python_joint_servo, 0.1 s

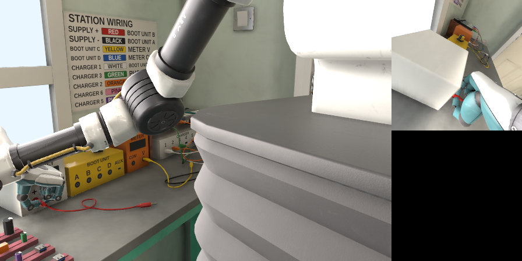R joints -1 41 69 13 -104 150, 210 -633 20, -1 -20 -98, -94 -34 8, 0, tips 18 35 106, 18 55 109, 7 45 64, -10 43 57, -22 42 52. Torso joints 434. Base. Camera 313 138 361, -55 -80 -23, -82 57 0
arm.servo_j([-0.009, 0.718, 1.210, 0.220, -1.818, 2.619])
arm.gripper.move(0.000)
arm.move_thumb(0.018, 0.035, 0.106)
arm.move_index(0.018, 0.055, 0.109)
arm.move_middle(0.007, 0.045, 0.064)
arm.move_ring(-0.010, 0.043, 0.057)
arm.move_little(-0.022, 0.042, 0.052)
torso.move(0.434)
base.move(0.000, 0.000, 0.000)

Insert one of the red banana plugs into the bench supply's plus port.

arm.servo_j([0.002, 0.717, 1.195, 0.214, -1.812, 2.611])
arm.move_thumb(0.019, 0.047, 0.099)
arm.move_index(0.020, 0.044, 0.103)
arm.move_middle(0.007, 0.045, 0.063)
arm.move_little(-0.021, 0.042, 0.052)
